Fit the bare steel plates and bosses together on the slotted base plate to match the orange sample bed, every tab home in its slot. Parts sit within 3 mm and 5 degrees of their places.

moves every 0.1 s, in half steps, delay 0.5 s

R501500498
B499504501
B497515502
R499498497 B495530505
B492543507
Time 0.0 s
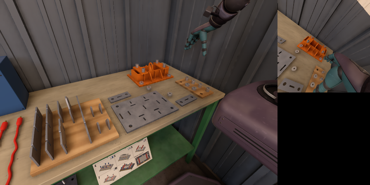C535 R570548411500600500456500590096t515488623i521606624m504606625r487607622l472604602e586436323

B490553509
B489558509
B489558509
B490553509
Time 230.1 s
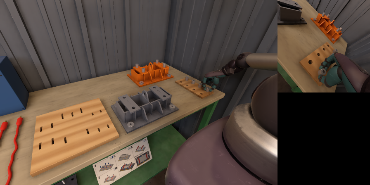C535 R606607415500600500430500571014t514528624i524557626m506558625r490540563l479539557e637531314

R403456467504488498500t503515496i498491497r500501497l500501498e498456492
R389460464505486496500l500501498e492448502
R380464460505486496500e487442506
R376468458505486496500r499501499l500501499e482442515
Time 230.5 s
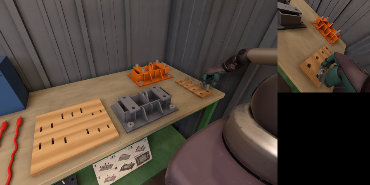C535 R603601414500600500429500571014t514529624i524557625m506558625r490540560l479540554e638526313

R376472458505486496500e478444522
R376474458504486498500
R376474458505484499500r500502499
R377472457506484497500
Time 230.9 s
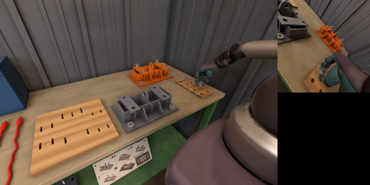C535 R587593409503600503424500565013t515529624i524557626m506558625r490541557l478541552e637518312

R377472457506486497500e449432540
R376472458506486497500
R378474459505486499500
R378472459506484497500
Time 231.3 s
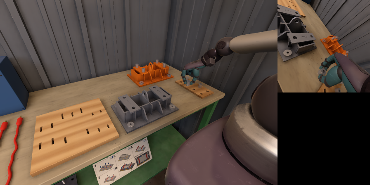C535 R565588402505600506419500558013t515529624i524557626m506558625r490542556l478542551e633507315

R377472457506486497500e414428545
R377472457506486497500e404428542
R377472457505486499500
R379474458505484499500
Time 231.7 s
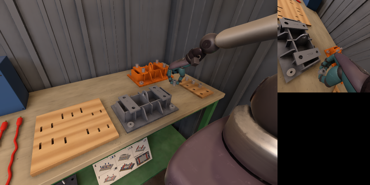C535 R543583395506599511414500551013t515529624i524557626m506558625r490543556l478542551e624495323

R381476459505484499500
R382480460505486499500e389450521
R390486462505488499500e392460519
R400494465505488499500e402472517
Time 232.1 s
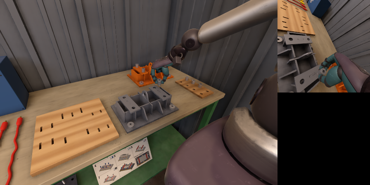C535 R521579388507599515410500543013t515529624i524557626m506558625r490543556l478542551e609482331

R414506469505490499500e415486520
R425518473505490499500e430502529
R443530479504492500500e450520538
R458538485
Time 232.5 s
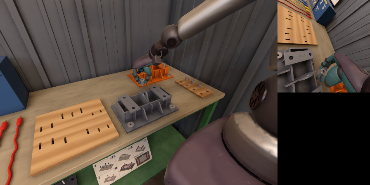C535 R500575381507598519406500534013t515529624i524557626m506558625r490543556l478542551e590471336

R475542490502498501500
R490538494
R496524495
R499510497
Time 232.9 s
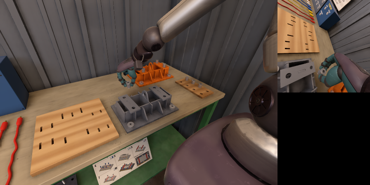C535 R484577376507597522404501528013t515529624i524557626m506558625r490543556l478542551e574468340

R501502498
hold
hold
hold
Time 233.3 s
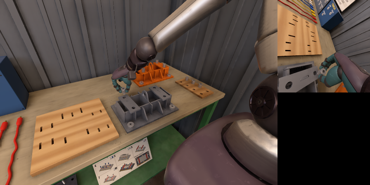C535 R480584375507597523404500527013t515529624i524557626m506558625r490543556l478542551e570475347

hold
hold
R504498498
hold
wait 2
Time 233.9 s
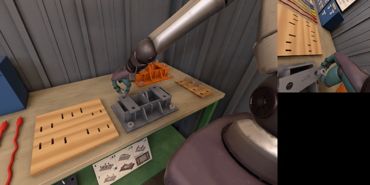C535 R480585375506597523404500527013t515529624i524557626m506558625r490543556l478542551e571477349

R503500499
R504504498501498503500
R503508495501498505500
R503510495
R502512497
R501512498
R501512498
R501510498
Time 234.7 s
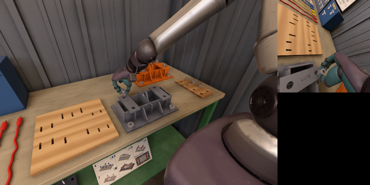C535 R480585375506597523404500527013t515529624i524557626m506558625r490543556l478542551e571477349

R501508498
R500506496
hold
R500502493
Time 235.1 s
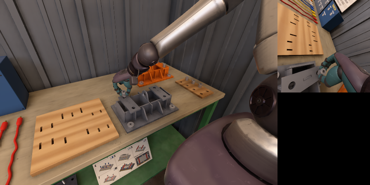C535 R480588374504597524403498526013t515529624i524557626m506558625r490543556l478542551e574482352

R500500493
R500500493
R500500493497500501500
R502500497489500503500
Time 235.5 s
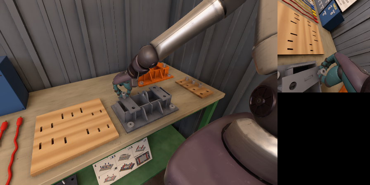C535 R480589374504597524403498526013t515529624i524557626m506558625r490543556l478542551e575484353

R503500499481500505500
R505502503475500507500e458450473
R504502509475500507500e482480487
R505502512478500506500e528528512
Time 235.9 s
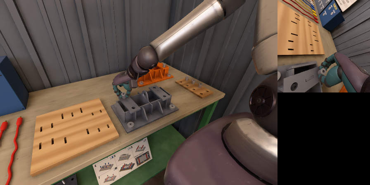C535 R480590374504597524404498526013t515529624i524557626m506558625r490543556l478542551e575485354

R505504512480500507500
R505504507485500505500
R502502504491500504500
hold
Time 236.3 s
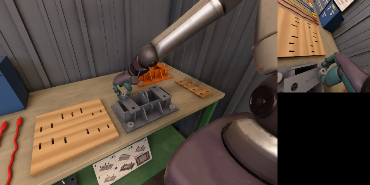C535 R480590373502599515403498526013t514529624i524557626m506558625r490543556l478542551e572480352

hold
hold
Rt501511497i498492497m500496498
Rt501504499i499497499m500498499
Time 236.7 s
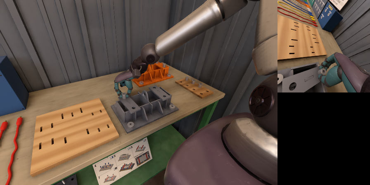C535 R480591375498600502404498527013t515529624i524557626m506558625r490543556l478542551e578487354

Rt500499500i500501500m500501500
R501496498t500497500i500503500m500503500
R501482498t500496500i500505500m500505500
R503466499t500499500i500506500r500499502l500499501
R507452500t500496500i500509500m500508500
R516448505t500499500r500498506l501498505
R531454511500504500500t501500500r500499504l501499504
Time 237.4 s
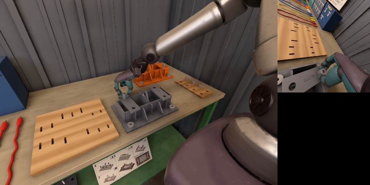C535 R480591375497600501404497527015t515528624i524558626m506558625r490543556l478542551e580490355

R549466519500506500500t500501500
R567480527500508500500t500501500r500500502l500500502
R584490535498508499500
R597500540498510499500r500500502l500500502e585536468
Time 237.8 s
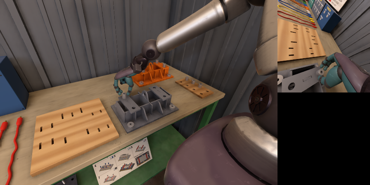C535 R481586375498600501404497527025t515525624i524565626m506564625r490542557l478541552e583489354

R610508545500510500500r500500502l500500502e588542463
R614514547500512500500r500500502e586546459
R615518548501512498500e580546458
R615520548499512497500r500499501l501500501
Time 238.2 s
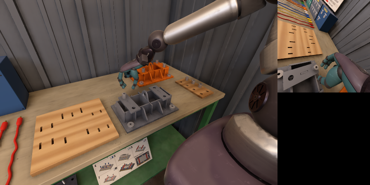C535 R488580379498600501404497529029t515524624i524569626m506569625r490541562l478540556e592488349

R615520548501512498500r500499501
R615520548500512500500r500499501
R616520546500512500500e556546456
R616520546498512499500e549548459
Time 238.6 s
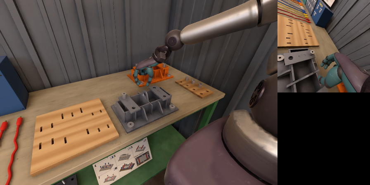C535 R507581387498600501407498535029t515525624i524569626m506569625r490541564l478540558e607495343

R615520548499512497500e543546462
R615520548501512498500e535544467
R615520548501512498500e531544470
R616520546501514498500e524538475
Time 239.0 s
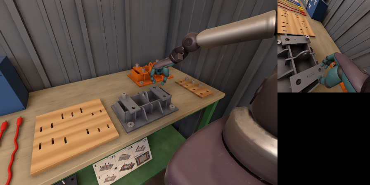C535 R527585396498600501409498542029t515525624i524569626m506569625r490540566l479540559e619503335

R614520547498514499500e519536479
R614520547498512499500e514540487
R615520548501512498500e511542493
R614520547501512498500
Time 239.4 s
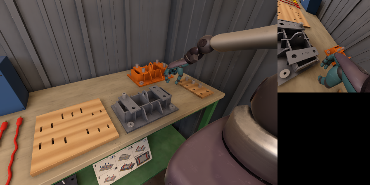C535 R548588404499600500413499549029t515525624i524569626m506569625r490540566l479540559e628512328

R612520546501512498500
R605518542501512498500
R594514538501510498500
R573510530499508497500e495524509
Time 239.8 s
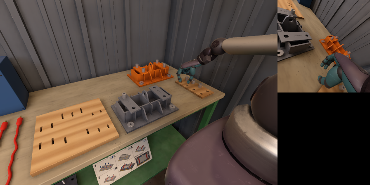C535 R569592413499600500417499556029t515525624i524569626m506569625r490540566l479540559e632519324

R548508521
R525504510
R511500502500502500500
R503498499
